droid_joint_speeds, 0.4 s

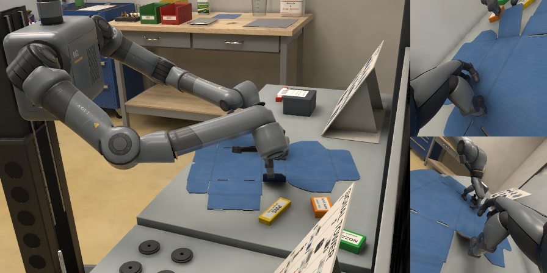R joints 44 25 -22 65 87 -71 -64, 662 -78 870, 6 33 -94, 18 93 33, 35, tips 18 12 112, 27 82 115, 6 44 75, -13 40 67. L joints 39 37 -49 84 44 -49 16, 659 121 802, 1 -1 -100, -86 51 -1, 19, tips 17 -22 107, 26 -72 109, 6 -44 75, -13 -40 66. Torso joints 654. Base. Camera 619 -1231 1477, -12 91 -41, 99 11 -5

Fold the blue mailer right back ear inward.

[-0.04, 0.07, 0.08, -0.09, 0.07, -0.08, -0.17, 0.65, -0.003, -0.006, 0.002, 0.000, 0.000, 0.000, 0.000, 0.000, 0.000, 0.000, 0.000, 0.000, 0.00, -0.01, 0.00, 0.00, -0.02, 0.00, 0.01, 0.75, 0.001, 0.003, 0.002, 0.000, 0.000, 0.002, 0.000, 0.000, 0.000, 0.000, 0.000, 0.000, 0.000, 0.000, 0.000, 0.006]
